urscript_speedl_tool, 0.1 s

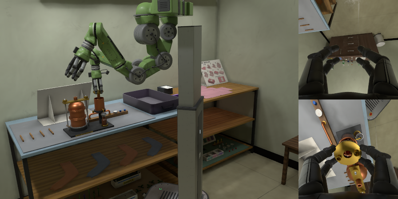R -374 415 1802, 2 100 0, 32 -1 -95, 56, tips 19 -37 146, 18 35 146, -18 34 146, -18 -36 147. L -389 214 1281, -52 82 -24, 42 0 -91, 45, tips 18 31 146, 18 -31 147, -18 -31 147, -18 31 146. Base. Camera 1454, -1 26 96, 100 4 0

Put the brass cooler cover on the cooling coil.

speedl(in_tool([-0.003, 0.001, 0.008, 0.00, 0.00, 0.00]), a=5) # right
rq_move(172) # right
set_thumb([0.000, 0.000, 0.000]) # right
set_index([0.000, 0.000, 0.000]) # right
set_middle([0.000, 0.000, 0.000]) # right
set_ring([0.000, 0.000, 0.000]) # right
speedl(in_tool([0.000, 0.000, 0.000, 0.00, 0.00, 0.00]), a=5) # left
rq_move(162) # left
set_thumb([0.000, 0.000, 0.000]) # left
set_index([0.000, 0.000, 0.000]) # left
set_middle([0.000, 0.000, 0.000]) # left
set_ring([0.000, 0.000, 0.000]) # left
set_base([0.000, 0.000, 0.00])
